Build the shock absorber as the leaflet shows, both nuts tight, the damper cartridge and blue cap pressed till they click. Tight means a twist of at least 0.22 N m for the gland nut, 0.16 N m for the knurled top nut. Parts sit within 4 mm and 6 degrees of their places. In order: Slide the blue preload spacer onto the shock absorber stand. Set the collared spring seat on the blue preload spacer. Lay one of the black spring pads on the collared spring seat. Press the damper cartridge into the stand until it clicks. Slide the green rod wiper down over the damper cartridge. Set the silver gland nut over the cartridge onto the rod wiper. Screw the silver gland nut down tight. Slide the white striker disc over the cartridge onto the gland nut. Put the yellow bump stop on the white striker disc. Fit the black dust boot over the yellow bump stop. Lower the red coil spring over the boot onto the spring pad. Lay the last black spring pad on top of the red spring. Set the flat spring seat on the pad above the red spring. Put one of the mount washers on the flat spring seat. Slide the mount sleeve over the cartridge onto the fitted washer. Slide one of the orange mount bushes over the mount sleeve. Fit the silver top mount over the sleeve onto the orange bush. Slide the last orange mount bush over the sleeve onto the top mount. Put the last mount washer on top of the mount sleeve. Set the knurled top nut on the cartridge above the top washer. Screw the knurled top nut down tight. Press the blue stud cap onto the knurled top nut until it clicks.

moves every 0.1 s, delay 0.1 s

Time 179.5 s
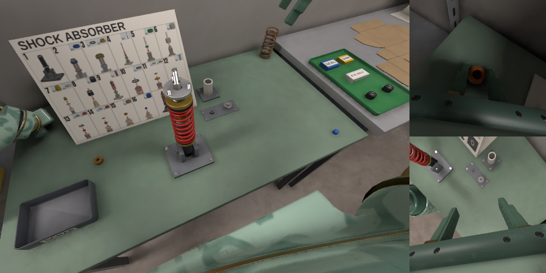C557 R548549370466594503508500600074e607518313 L347634349451572550571500570031e395563259

hold
hold
L503489498500502500497
L507479494500504500500
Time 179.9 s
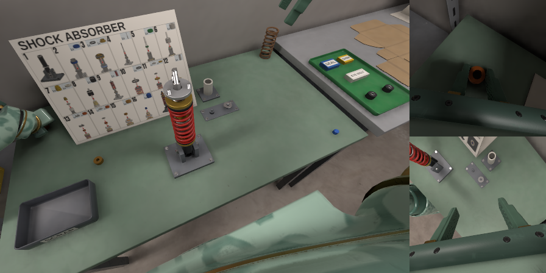C557 R548549370466594503508500600074e607518312 L348634348452572550571500570030e395563259

L515471486500507500500
L524468478500511500500e461470463
L531466474500513500500
L538465471499514500500
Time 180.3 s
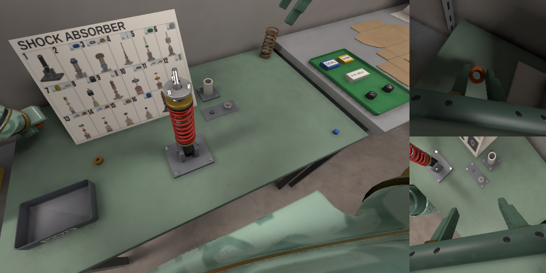C557 R548548370466594503508500600074e607518312 L356621342458571556580500560029e382553247

L542464472499515499500
L544465473500515499500
L545466475500515500500
L546466476500515500500
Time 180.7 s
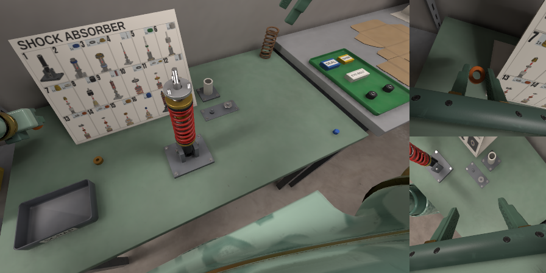C557 R548548370466594503508500600074e607518312 L374605330471571563591500542030e372543231

L547465477499515499500e494481480
L548465479499515499500e496481485
L550466481500515500500e498484490
L550466482500515500500
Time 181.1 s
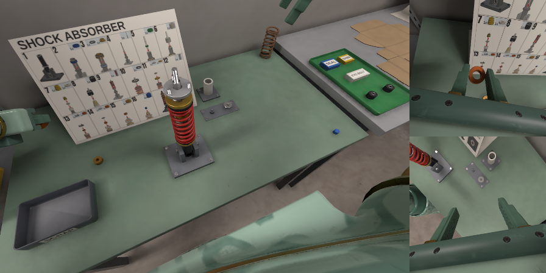C557 R548548370466594503508500600074e607518312 L394590321485572568598500521030e369535222

L552466484499515500500
L553467485499515500500
L553468487500515500500
L554466489500516500500e506480515
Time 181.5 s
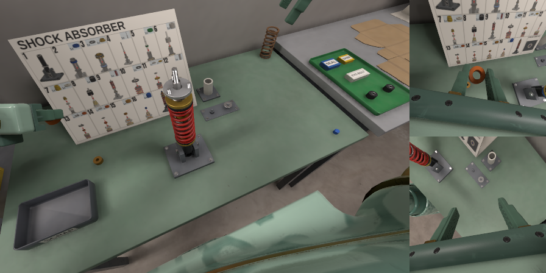C557 R548548370466594503508500600074e607518312 L417575314500572570600501499030e369529221

L554467491500516500500e507477518
L554468492499515499500
L555468494499515499500
L555469496500515500500
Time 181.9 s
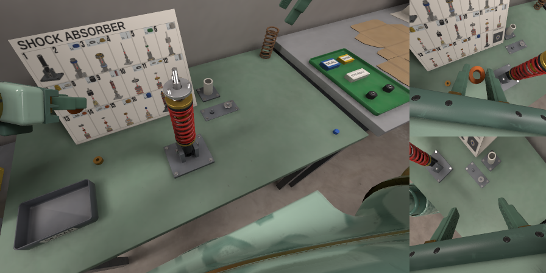C557 R548548370466594503508500600074e607518312 L440561311516572568597500477030e372520229

L556470498500515500500
L557470499500515500500e524478533
L556472502500515500500e526477531
L554475504500515499500
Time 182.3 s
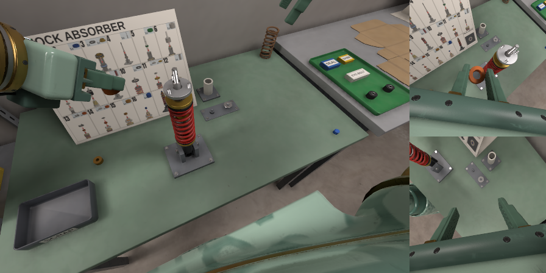C557 R548548370466594503508500600074e607518312 L464548311530572562590501456030e381510243

L545483505500512499500
L532492505501509499500
L518497503501505499500
hold
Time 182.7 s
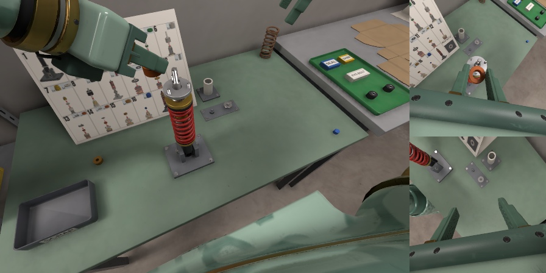C557 R548548370466594503508500600074e606518312 L481543313540572557582500443030e391505254

L501500500
hold
hold
hold
L505499507
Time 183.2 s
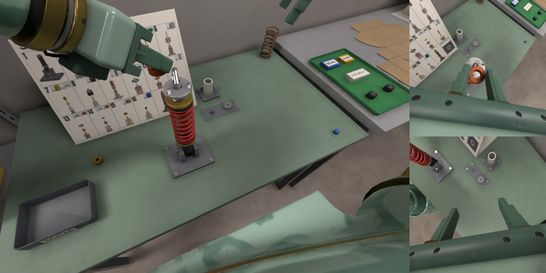C557 R548548370466594503508500600074e607518312 L482543314540572557582500442030e392506256

L510500514
L512503516
L510505514
L506506509
